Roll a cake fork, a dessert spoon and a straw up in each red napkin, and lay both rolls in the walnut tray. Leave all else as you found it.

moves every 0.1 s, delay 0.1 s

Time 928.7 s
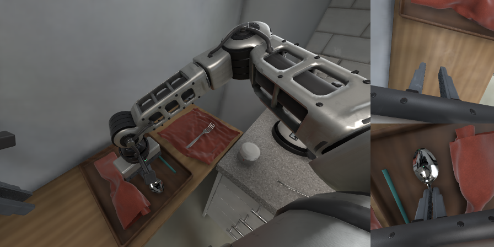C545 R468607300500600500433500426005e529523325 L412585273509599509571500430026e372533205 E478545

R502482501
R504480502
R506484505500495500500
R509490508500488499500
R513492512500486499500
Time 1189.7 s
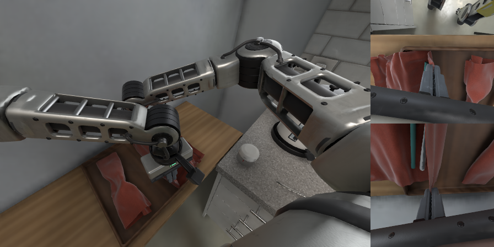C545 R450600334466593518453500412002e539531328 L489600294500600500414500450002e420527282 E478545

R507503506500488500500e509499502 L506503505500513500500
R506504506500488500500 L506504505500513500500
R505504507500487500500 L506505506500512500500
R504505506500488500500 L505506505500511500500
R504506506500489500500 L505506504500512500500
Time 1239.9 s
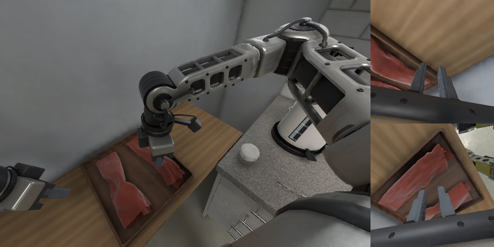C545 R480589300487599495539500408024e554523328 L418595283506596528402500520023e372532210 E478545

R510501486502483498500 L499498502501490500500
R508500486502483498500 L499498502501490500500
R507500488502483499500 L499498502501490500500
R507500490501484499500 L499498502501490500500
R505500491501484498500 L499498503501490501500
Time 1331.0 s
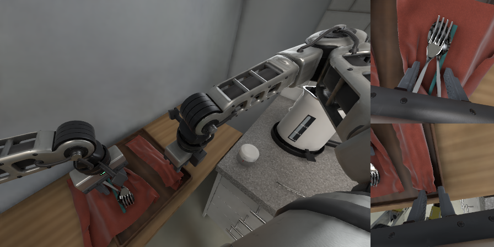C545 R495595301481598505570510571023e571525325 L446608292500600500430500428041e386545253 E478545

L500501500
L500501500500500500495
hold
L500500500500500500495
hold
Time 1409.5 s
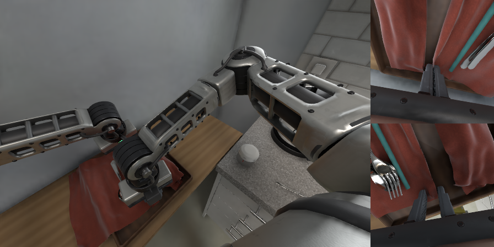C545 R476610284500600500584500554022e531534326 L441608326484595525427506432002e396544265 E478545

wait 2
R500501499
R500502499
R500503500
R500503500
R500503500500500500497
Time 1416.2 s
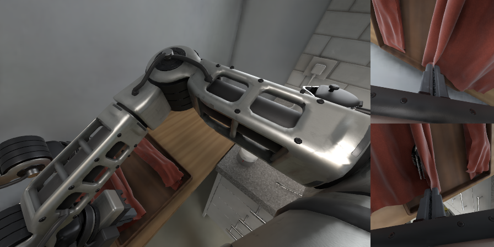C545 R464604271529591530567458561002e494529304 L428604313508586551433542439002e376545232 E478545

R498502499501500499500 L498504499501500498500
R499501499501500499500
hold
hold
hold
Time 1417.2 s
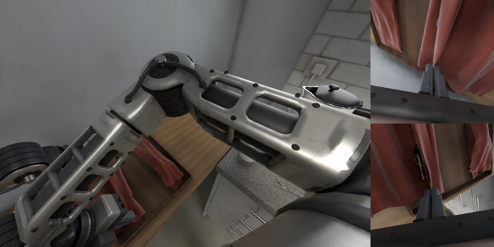C545 R464605271531590532566456560002e493531303 L427606312510585552434545440002e375546229 E478545

R498503497501500499500e501521500 L498504497501500499500
R498503498501500499500e500519498 L497504498501500499500
R499503498501500499500e500514498 L497504499501500499500
R499502498e500510498 L497503499
hold
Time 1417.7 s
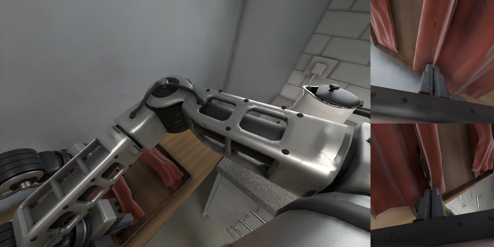C545 R463607269532589533565454560002e493540302 L426608310511584553435547440002e375546227 E478545

hold
hold
hold
hold
hold
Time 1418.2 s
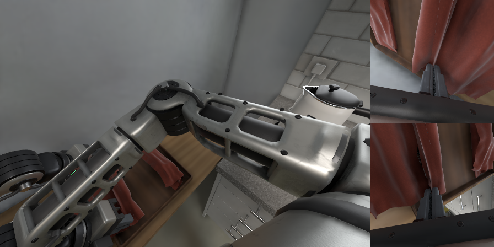C545 R463607269532589533566454560002e493540302 L426608310511584553435547440002e375546227 E478545

hold
hold
hold
hold
hold
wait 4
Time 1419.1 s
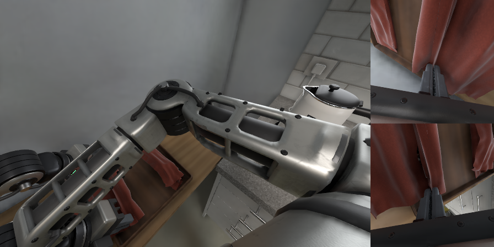C545 R463607269532589533566454560002e493540302 L426608310511584553435547440002e375546227 E478545

hold
hold
hold
hold
hold
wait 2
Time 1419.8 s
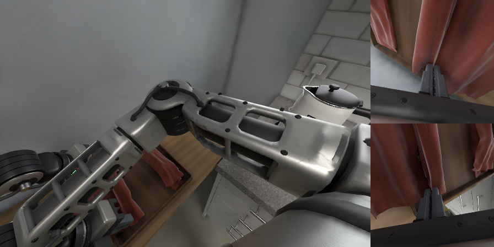C545 R463607269532589533566454560002e493540302 L426608310511584553435547440002e375546227 E478545

hold
hold
hold
hold
hold
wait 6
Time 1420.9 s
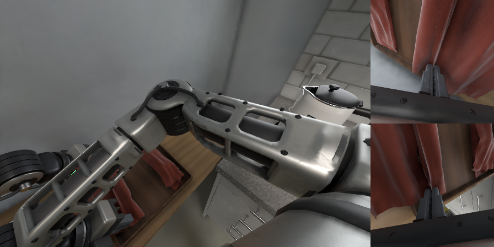C545 R463607269532589533566454560002e493540302 L426608310511584553435547440002e375546227 E478545

hold
R500500500500500500515 L500500500500500500514
R500500500500500500506 L500500500500500500507
hold
hold
L500500500500500500497
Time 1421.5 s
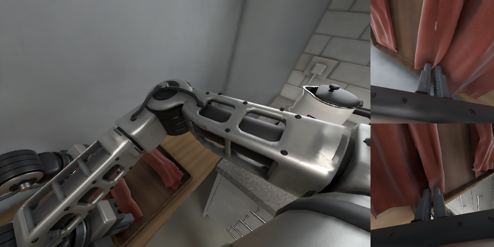C545 R463607269532589533565454560007e493540302 L426608310511584553435547440008e375546227 E478545

hold
L500500500500500500506
hold
hold
hold
R499500500500500500505 L500500499500500500505
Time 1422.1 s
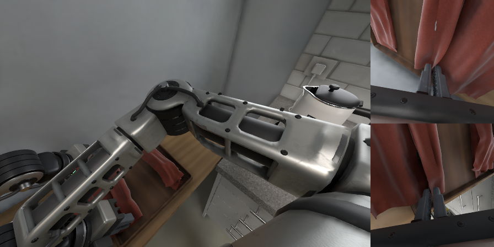C545 R463607269532589533566454560007e493540302 L426608310511584553435547440006e375546227 E478545

R499499500 L499499499
hold
R500499501 L499499500
hold
hold
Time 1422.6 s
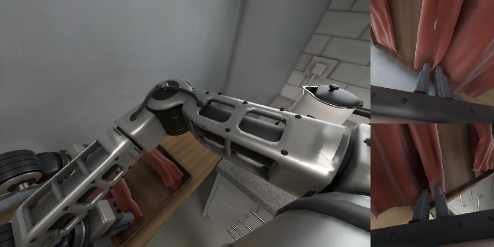C545 R462606270532589533566454560012e493540302 L425607310511584553435547440011e375546226 E478545

hold
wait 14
R499499498e500505499 L499498499
R498497496e500508498 L498497498500500500504
R496496495499500501500 L497495497499500501500
R495494495497500503505 L496494496
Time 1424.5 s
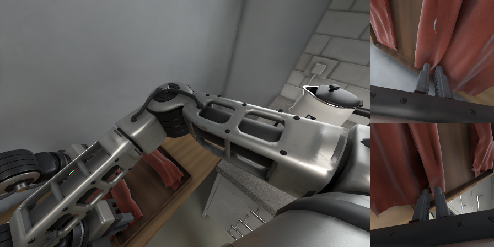C545 R462606269532589533566454560012e493542301 L425607310511584553435546440015e374545225 E478545

R495491494495499506500 L494493494498500502500
R494489494493499508500 L494491493497499504500
R494490494492498509500 L495490494496498505500
R494490493492498510500 L495491495496498505500
R494491493492499510500 L495492494495499506500
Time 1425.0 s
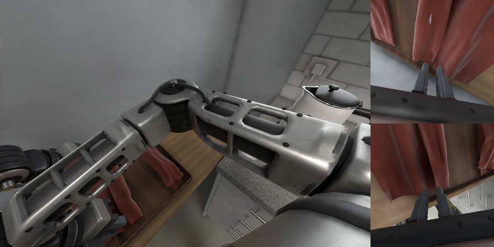C545 R459601265519595523569470566017e497541306 L422602306505587549433539437015e374542225 E478545

R494493493492499510505 L495492493493499508503
R495494493491498511500 L494492494492498509500
R495494493491498511500 L494492495492498509504
R496495494492499510500 L495493495493498508500
R496497495493499508500 L497495495494498507500
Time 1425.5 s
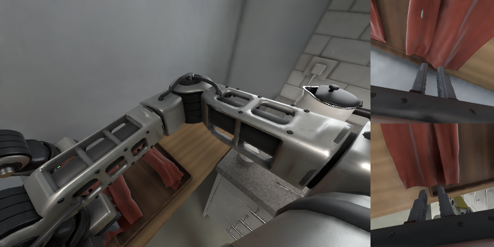C545 R456597261499600507571495571022e504542312 L419598303490592537430520431019e375539231 E478545

R497498496495499506500 L498496496495499505500
R498499497496499505500 L499497497497499504500
R499499498498500503503
R500500499
R500500500500500500496
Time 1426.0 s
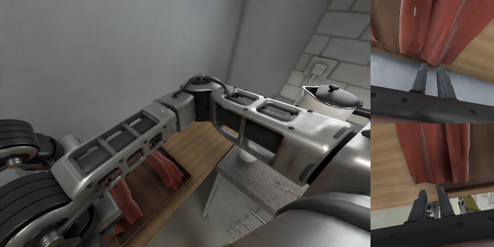C545 R454596260490599500570507571025e507544314 L418596301482593531431511429019e376538235 E478545

hold
R500500500
hold
hold
R498501498501500499500 L498502498499501500500
R496502497501500499504 L495503497499501501505
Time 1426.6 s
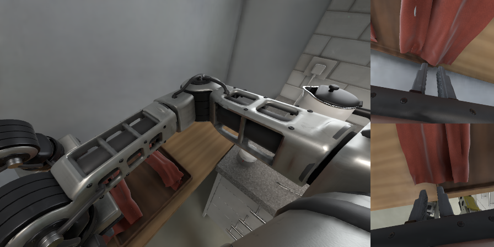C545 R454596260490600500570507571020e507544314 L418596301482593531430511429019e376538234 E478545

R493504496502500499500 L492505495499502502500
R490507496502500499500 L490507494498502503503
R489508495503500498500 L488508494498503503500
R489509495503500498500 L487509494498503503504
R489511495502500499500 L488511494498503503500
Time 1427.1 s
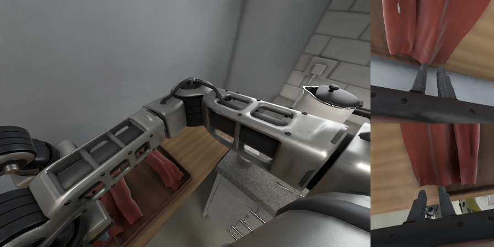C545 R450599257493600504570502571024e500544308 L413599299480593529427505432020e374539230 E478545

R489512496502499499500 L489512495498503503500
R490513496 L491514497498504503500
R491514496500499500500 L493515497499504502500
R494514498 L495514498499503501500
R497513499 L498512499
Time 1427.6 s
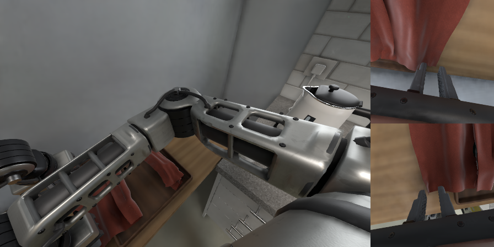C545 R444606255495600506569499572024e496547304 L408607296477593528423500437023e374541228 E478545

R498510499 L500509499500501500500
R499507500 L500506499
R500504500
hold
hold
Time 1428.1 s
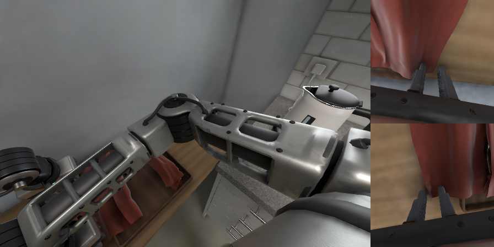C545 R444610255494600506569499572024e496548303 L407610296477593528422500438023e374542227 E478545

L500500500
hold
R500501500 L500501501
R500502500 L500502501
R500503500 L499503501
R500503500 L499503500
R500503500 L499503500
R500503500500500500496 L500503501500500500497
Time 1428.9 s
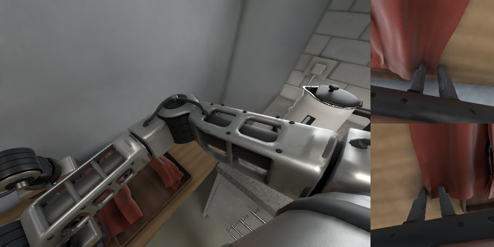C545 R444612255494600506569499572024e496549303 L407611296477593528422500438023e374542228 E478545

R500503501
R500503501
R500504501
R500503501
hold
L499504500
hold
L499503500
hold
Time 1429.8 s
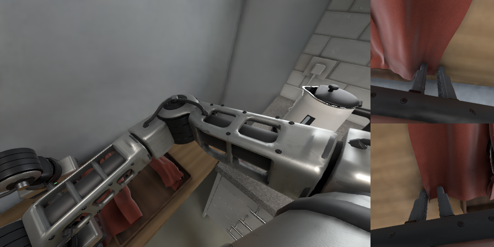C545 R444612255494600506569499572020e496549303 L407611297478593528422500438020e374543228 E478545

R500502501
hold
hold
R500503501
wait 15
L499504500
hold
L499503500
hold
hold
hold
R500502501
hold
R500503501 L499504500
hold
L500503500
hold
hold
L499504500
hold
L499503500
hold
hold
hold
hold
hold
